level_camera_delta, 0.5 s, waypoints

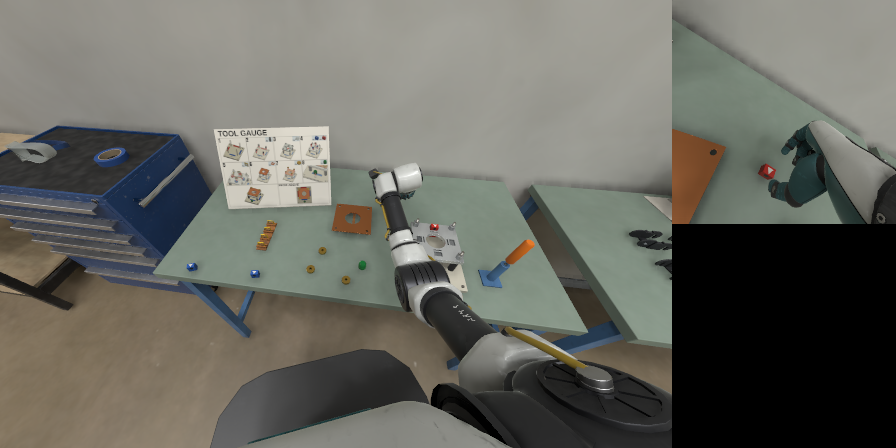R 227 587 622, 0 100 0, 36 0 93, 26, tips 15 19 124, 15 76 126, 6 43 74, -10 40 66, -22 39 60. Base. Head -12 48. Camera 1502, 0 75 66, 100 0 0

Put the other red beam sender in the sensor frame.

R499529500500501499486t501511498i501488498m500500497r500500499l500499499 B500500500
